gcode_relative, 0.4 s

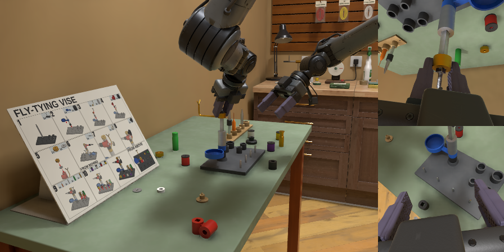R 153 -257 174, 61 46 -64, 60 -80 0, 94. L 304 -195 177, 38 -44 -82, 76 66 0, 25. Base. Camera 58 954 424, 29 -93 -24, -96 -29 -3

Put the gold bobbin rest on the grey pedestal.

T2 G91 G1 X-0.8 Y-0.4 Z-11.2 A0.0 B0.0 C0.0 S1.4
